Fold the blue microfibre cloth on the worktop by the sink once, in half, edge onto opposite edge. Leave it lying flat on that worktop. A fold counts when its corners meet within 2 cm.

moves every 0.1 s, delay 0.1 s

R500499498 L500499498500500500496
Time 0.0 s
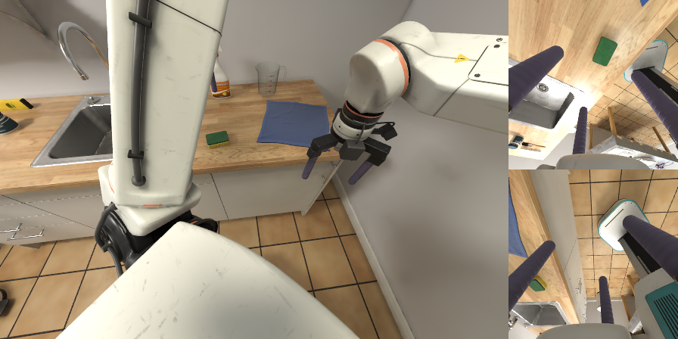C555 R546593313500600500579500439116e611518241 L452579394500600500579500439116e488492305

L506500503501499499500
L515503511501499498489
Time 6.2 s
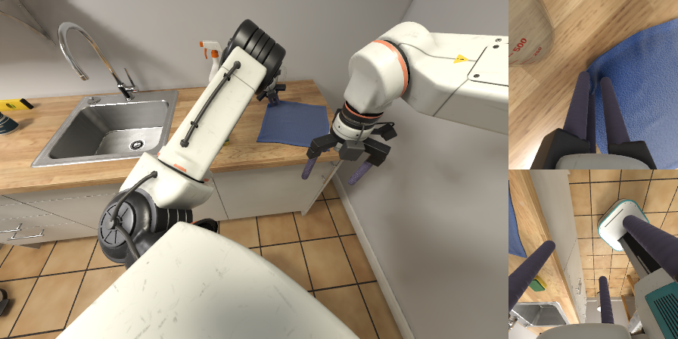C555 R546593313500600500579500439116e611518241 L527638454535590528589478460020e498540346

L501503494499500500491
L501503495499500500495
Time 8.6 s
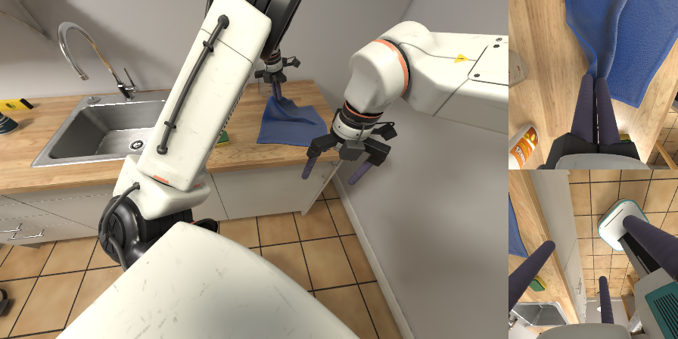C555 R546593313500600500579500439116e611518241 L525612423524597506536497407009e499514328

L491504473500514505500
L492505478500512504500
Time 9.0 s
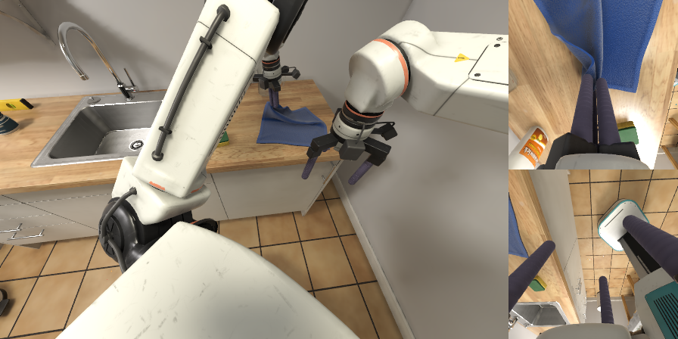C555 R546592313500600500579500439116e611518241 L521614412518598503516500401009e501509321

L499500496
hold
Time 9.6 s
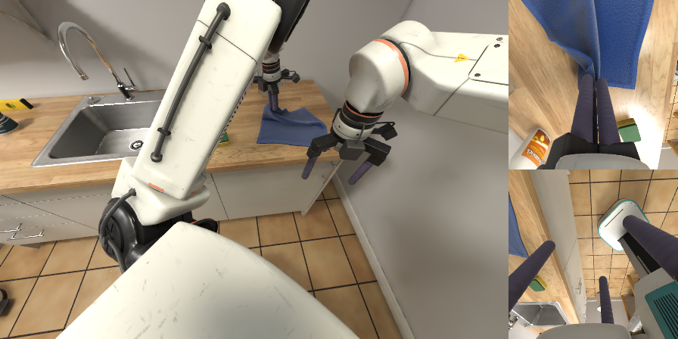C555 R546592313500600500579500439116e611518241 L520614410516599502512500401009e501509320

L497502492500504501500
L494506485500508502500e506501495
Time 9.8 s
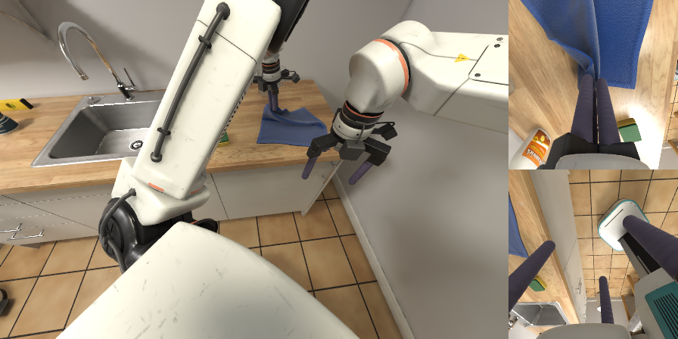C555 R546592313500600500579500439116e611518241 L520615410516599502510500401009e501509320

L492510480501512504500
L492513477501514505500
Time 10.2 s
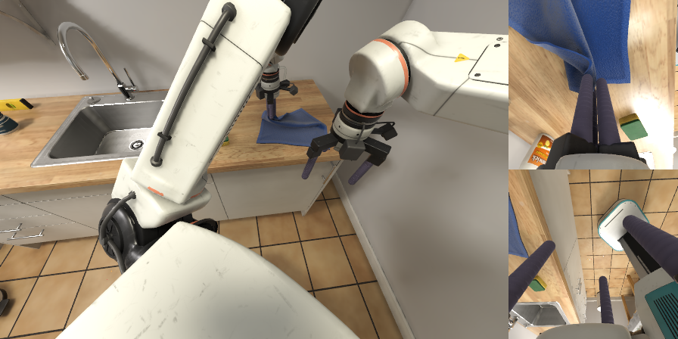C555 R546592313500600500579500439116e611518241 L516620401510599500492501400009e504508316

L494520481500515505500
L495520484501515505500
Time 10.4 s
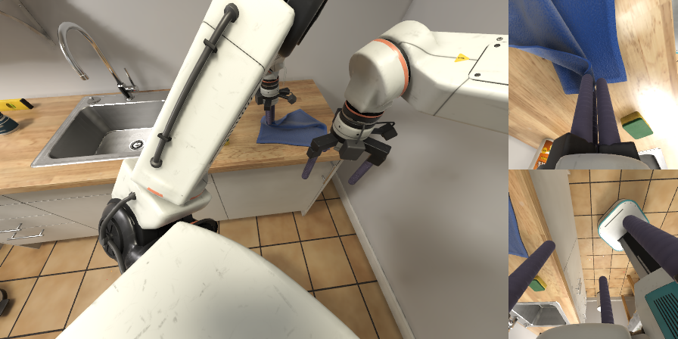C555 R546592313500600500579500439116e611518241 L515625397506600499480500402009e505508315

L496518487501513504500e501503503
L497516490501510503500e499503506
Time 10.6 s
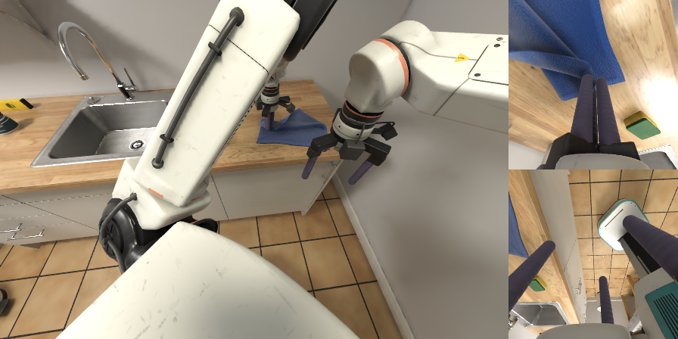C555 R546592313500600500579500439116e611518241 L514629394503600499469500405009e506508314

L497513493500505502500
L498510495500501501531
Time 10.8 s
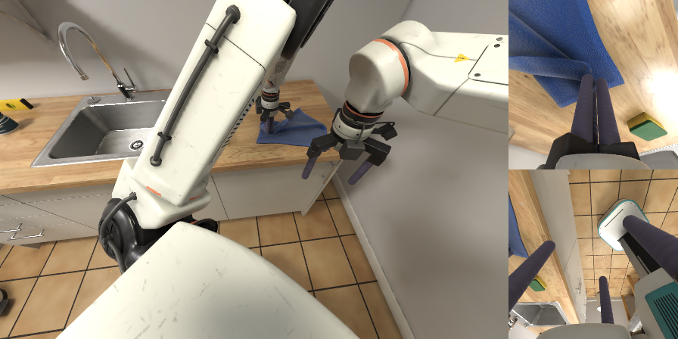C555 R546592313500600500579500439116e611518241 L513633392501600500463500407009e506508315

L500505497
L500501498
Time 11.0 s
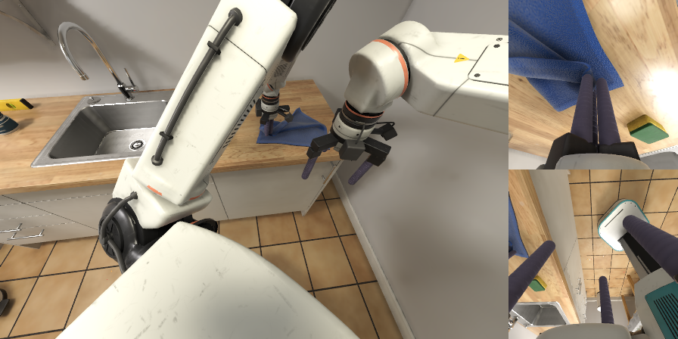C555 R546592313500600500579500439116e611518241 L513635392500600499463500407009e506509315

hold
hold
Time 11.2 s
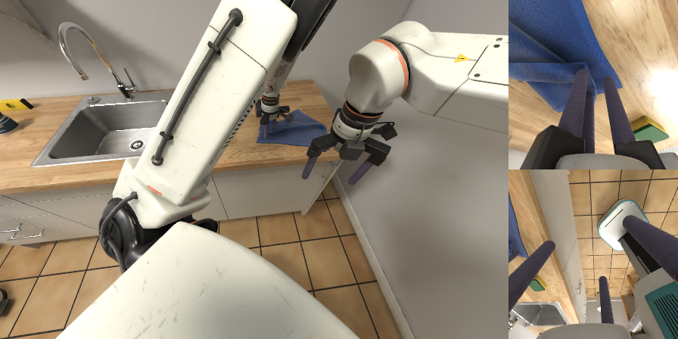C555 R546593313500600500579500439116e611518241 L513635392500600500463500407040e506509315

hold
L501499499500500500540
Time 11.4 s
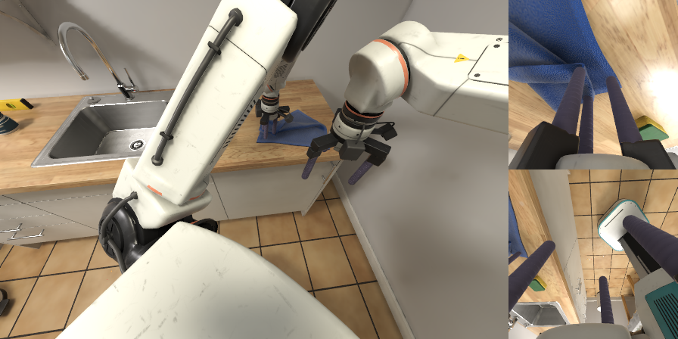C555 R546592313500600500579500439116e611518241 L513635392500600500463500407040e506509315

L508499495
L514500490500500500520e503501497
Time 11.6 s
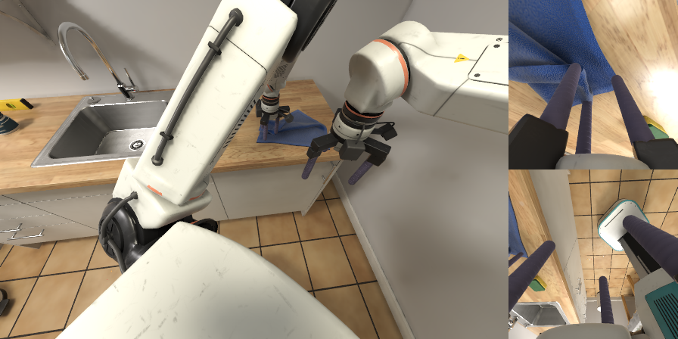C555 R546592313500600500579500439116e611518241 L514635391500600499463500407070e507509315

L506500489
L493501490500500500482
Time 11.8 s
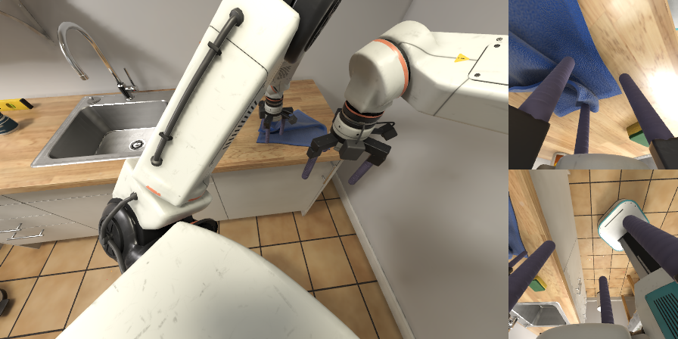C555 R546592313500600500579500439116e611518241 L517635389500600499463499407077e507509314

L482500488
L476499486500500500485
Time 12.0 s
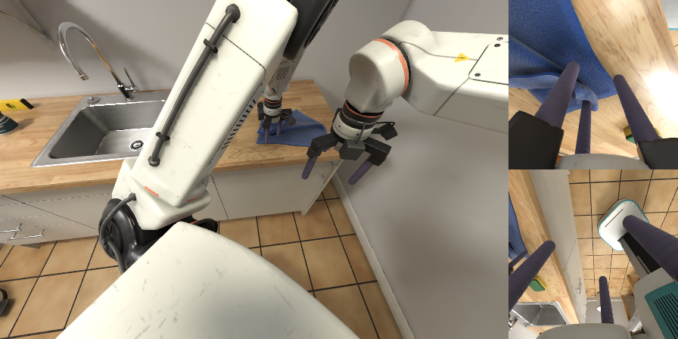C555 R546592313500600500579500439116e611518241 L514636387500600499463499407062e506508313

L473499484
L473499483500500500490
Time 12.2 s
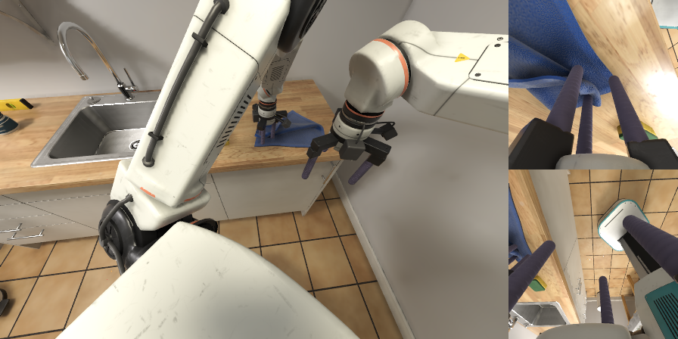C555 R546592313500600500579500439116e611518241 L509636384500600500463500407047e504505312

L475499483e492492497
L478499485e495494497
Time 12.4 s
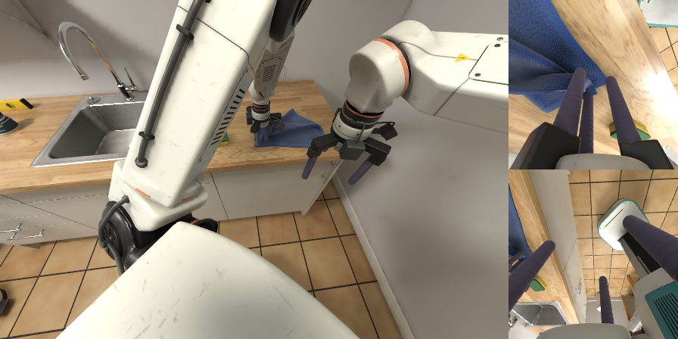C555 R546592313500600500579500439116e611518241 L503636381500600500463500407038e501503311

L487499491e497498499
Le500501501
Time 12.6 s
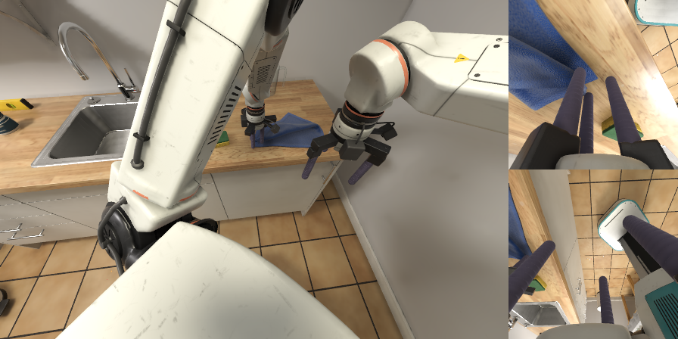C555 R546593313500600500579500439116e611518241 L499636378500600500463500407038e500501310

hold
L500499499
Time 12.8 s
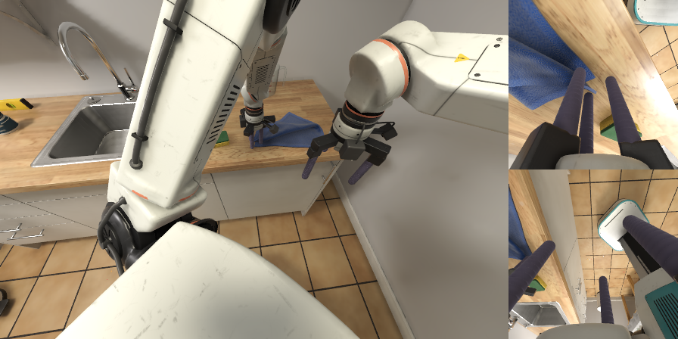C555 R546592313500600500579500439116e611518241 L499636378500600500463500407038e499500310

hold
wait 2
L499499499
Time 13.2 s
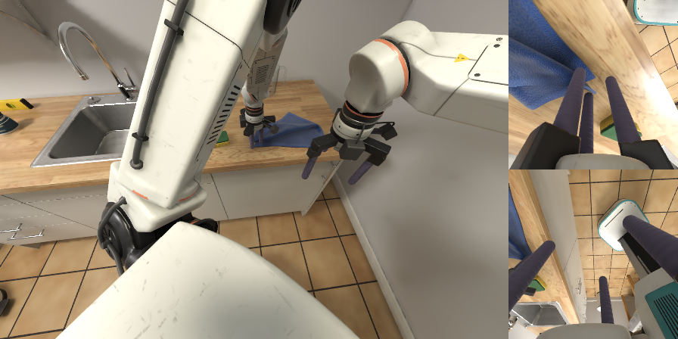C555 R546592313500600500579500439116e611518241 L498636378500600499463499407038e499500310

hold
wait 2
L498489497
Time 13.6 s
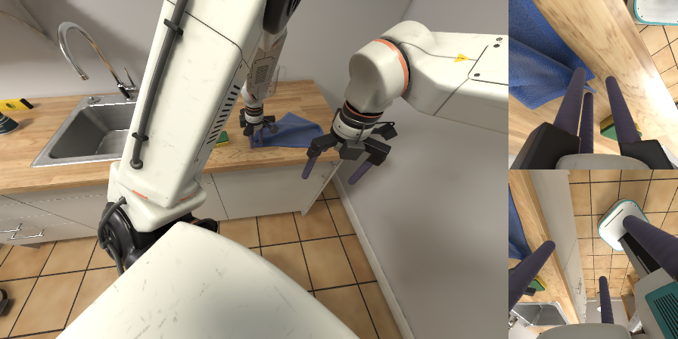C555 R546592313500600500579500439116e611518241 L498636378500600499463499407038e499500310

L498480497501501499500
L504478501503506496500
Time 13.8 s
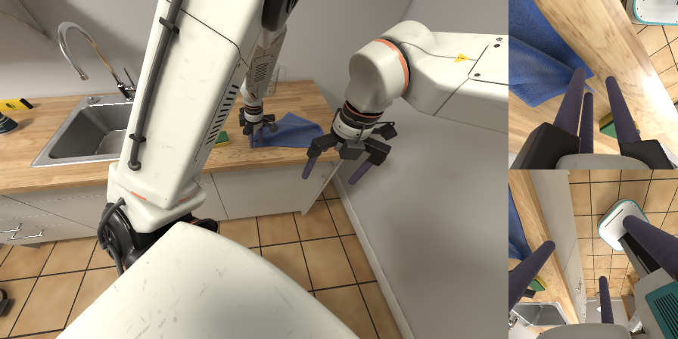C555 R546592313500600500579500439116e611518240 L498633377500600500463500407038e498499309

L512482506504511494503e486491497
L520485513505513493500e486494503
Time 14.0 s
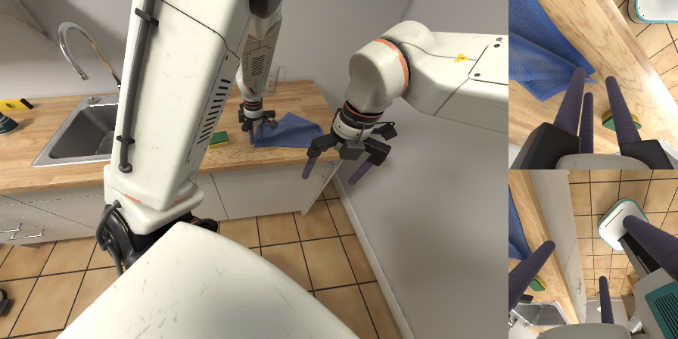C555 R546592313500600500579500439116e611518241 L499629378504600502457504410038e495496307

L527486519505514492507e484496509
L534486523505514491500e485499514
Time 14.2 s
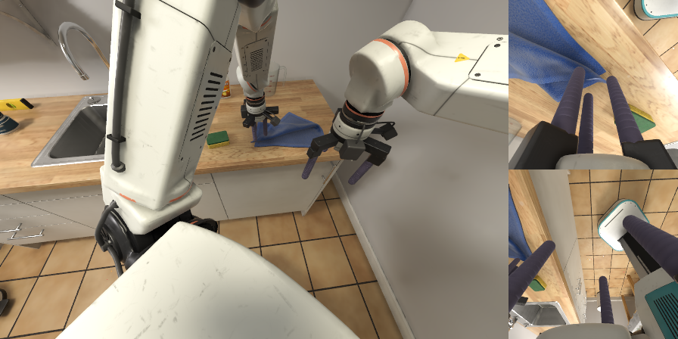C555 R546592314500600500579500439116e611518241 L504626382510599505448510415045e492495307

L538487526505514492503
L541489527505513492500
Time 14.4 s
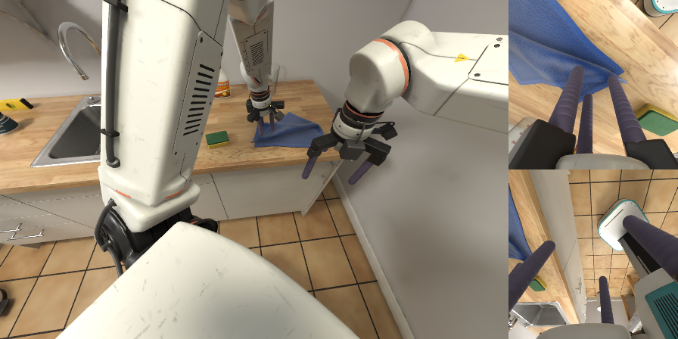C555 R546592314500600500579500439116e611518241 L512623387517598507440516421048e489494309

L542492528505512492503
L542494529505512493500e500515525
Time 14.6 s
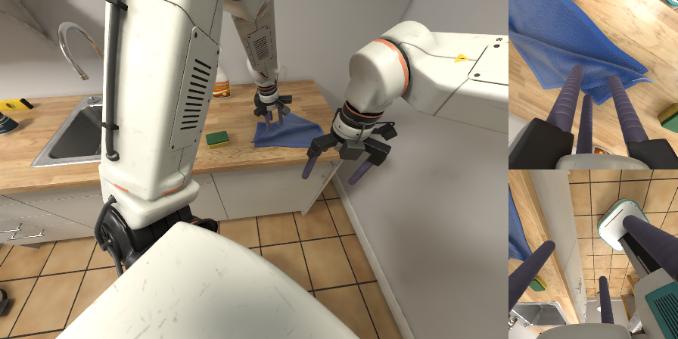C555 R546592314500600500579500439116e611518241 L521621394523597509434522428051e486496313

L543495529505511493503e505519525
L544497528504510493500e504522527
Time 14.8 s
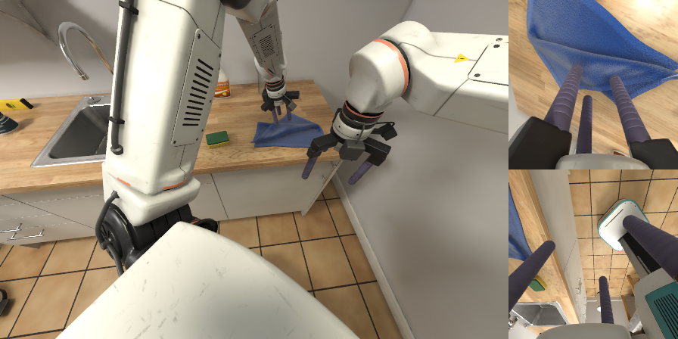C555 R546593313500600500579500439116e611518241 L531620400528595510429528436054e486499318

L543499528504511493500e504525529
L542500528505511493500
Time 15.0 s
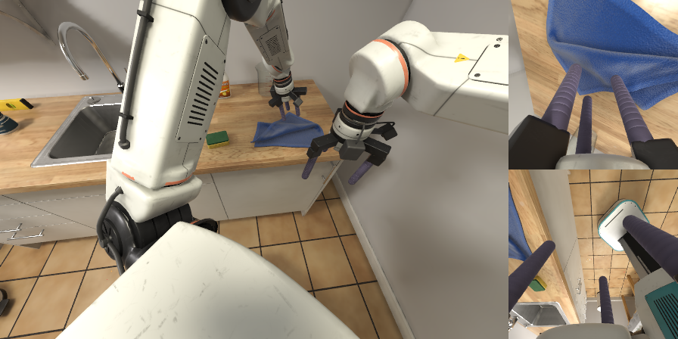C555 R546592313500600500579500439116e611518241 L541619407534594509425533442054e487503324

L542502528505511493500
L542504528505512492500
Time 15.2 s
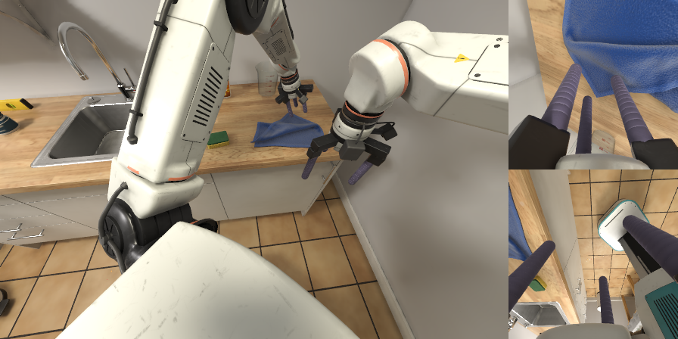C555 R546592313500600500579500439116e611518240 L550620413539592509422538450054e488508329

L541506526505512492503
L532506520505511493500e505535524
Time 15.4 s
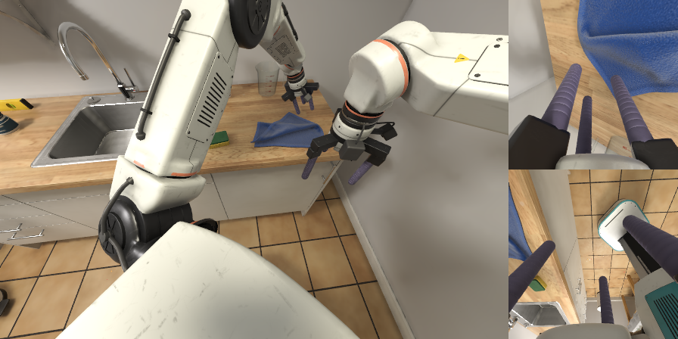C555 R546592313500600500579500439116e611518241 L559621420545589508420544459054e488515336

L522506513504510493500e503529518
L513505506503507495500e500521513
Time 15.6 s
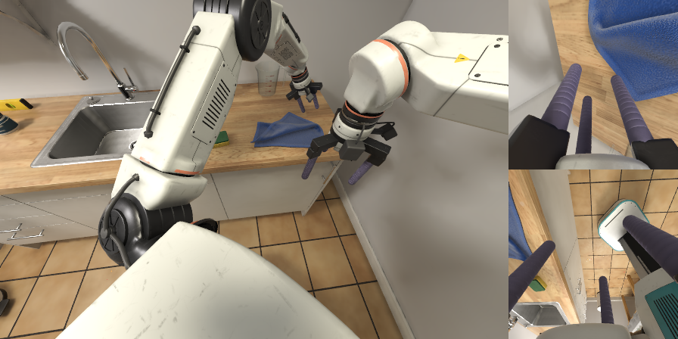C555 R546593313500600500579500439116e611518240 L565623424550587507419549467057e489522341

L507505502502504497500
hold
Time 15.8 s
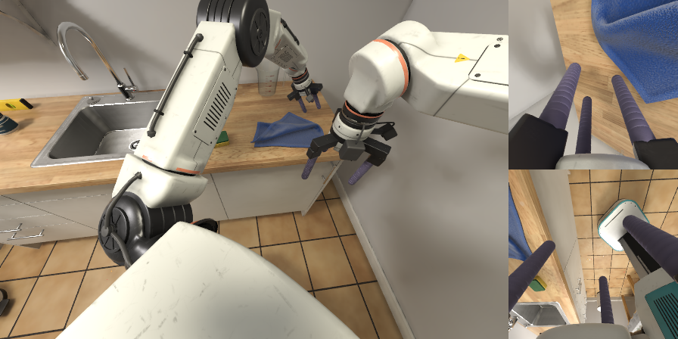C555 R546592313500600500579500439116e611518240 L568624425553585506419552472057e489526344

L501500499501500499500
hold
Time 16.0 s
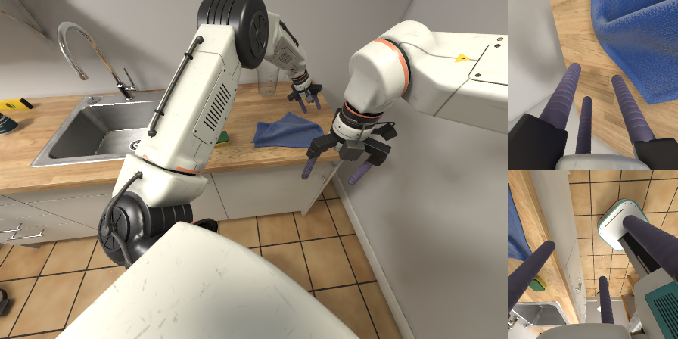C555 R546592313500600500579500439116e611518240 L568625426553584506420553473057e489528345

L500499498
hold
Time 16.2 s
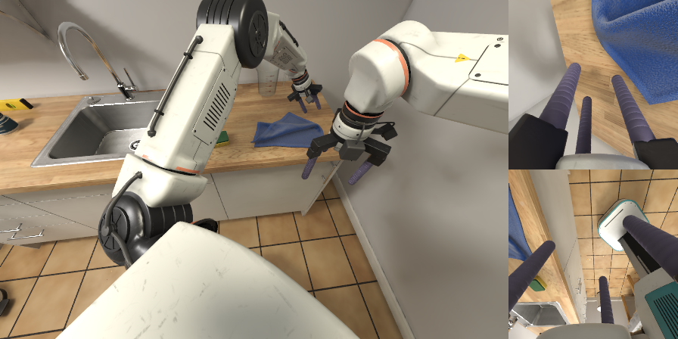C555 R546592313500600500579500439116e611518240 L568625426554584507420553473057e488528345

hold
L486503500501502504500
L473508502502505508500
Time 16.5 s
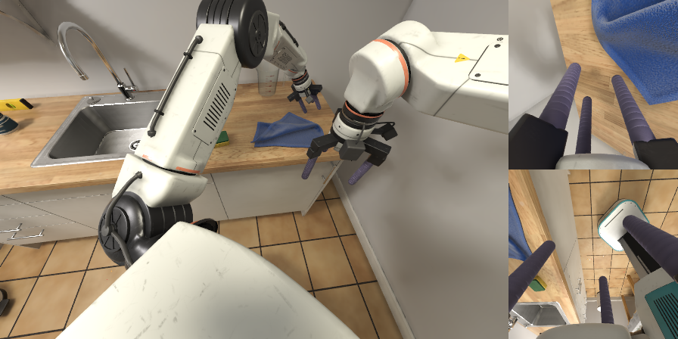C555 R546592313500600500579500439116e611518240 L568625426554584507420553473057e488528345

L467513502502507511500
L466517502503508513500
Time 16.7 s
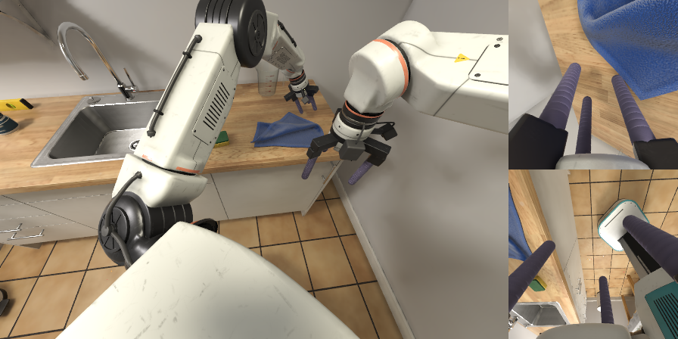C555 R546592313500600500579500439116e611518240 L563627426549587506416549476057e488527345

L473518502503507512500
L482516501502504508500
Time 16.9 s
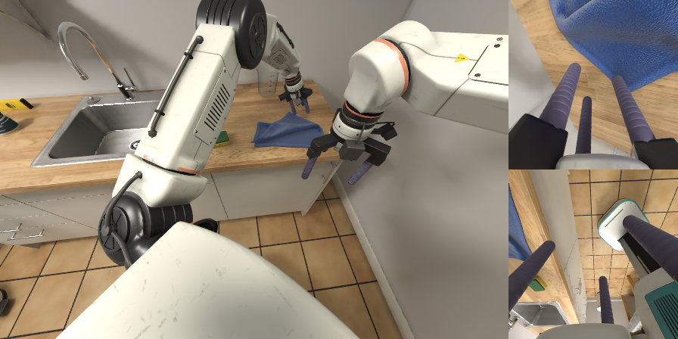C555 R546592313500600500579500439116e611518240 L555631427541591505410541483057e488528345

L491513499501502504500
L495510498
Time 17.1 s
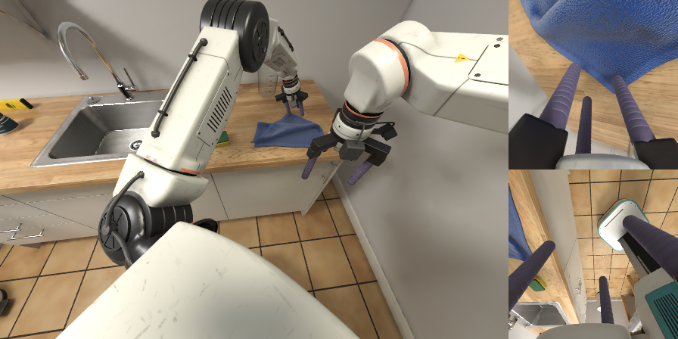C555 R546592313500600500579500439116e611518240 L551634428535594505407535486057e489530345

L498505499
hold
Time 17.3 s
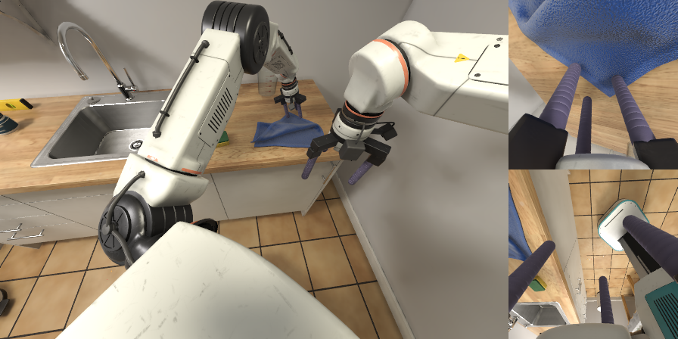C555 R546592313500600500579500439116e611518240 L550637428534594505407534487057e489531346

hold
hold
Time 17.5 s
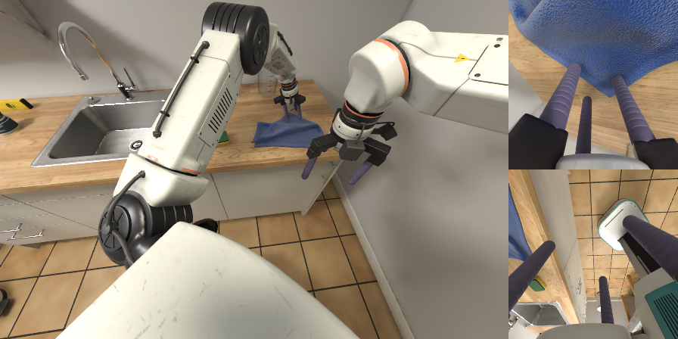C555 R546592313500600500579500439116e611518241 L550637428534594505407534487057e489531346

L500500498
L500501498
L499502497500500500491
L499502495
L498502494500500500483
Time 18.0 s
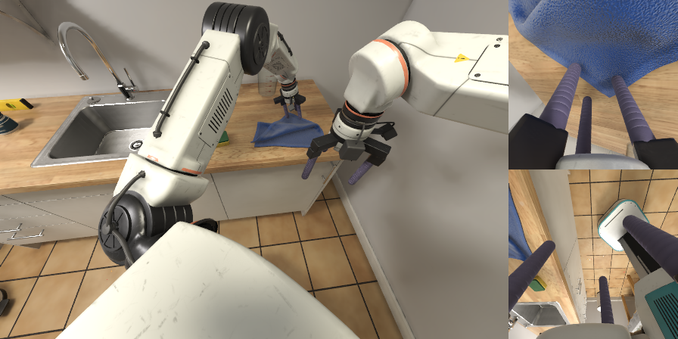C555 R546592313500600500579500439116e611518241 L550638428534594505407534487057e489531346

L498502493
L498503493499500500475
